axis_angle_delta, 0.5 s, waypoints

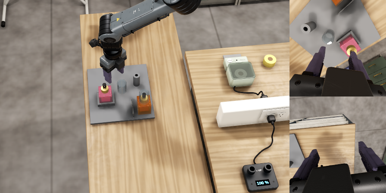R 463 17 260, 0 0 -100, 0 -100 0, 94. L 369 426 148, 0 0 -100, 82 57 0, 57. Base. Camera 491 1451 1474, -13 -56 -82, -98 21 1

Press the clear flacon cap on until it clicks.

right position: 0.0 -0.1 0.0; rotation: -0.85 -0.51 -0.11 0.1
left position: -2.9 -1.5 -4.8; rotation: -0.02 0.00 1.00 14.6
base: 0.0 0.0 0.0
